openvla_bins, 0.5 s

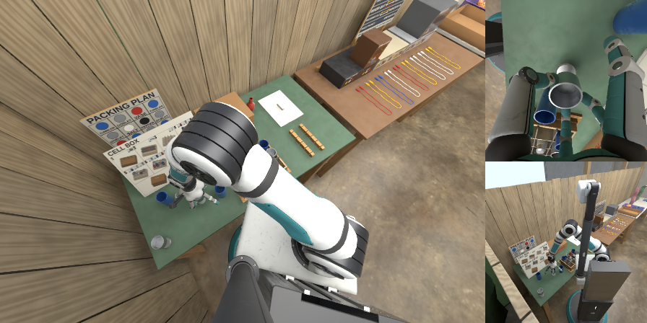R -213 156 860, -1 42 91, 6 -90 42, 49, tips 0 -33 146, 89 -29 145, 19 26 146, -20 26 146, -100 -33 140. Base. Camera 965, 0 -43 -90

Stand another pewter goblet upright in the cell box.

151 90 79 127 137 146 55 128 128 128 128 128 128 128 128 128 128 128 128 128 128 128 128 128 128
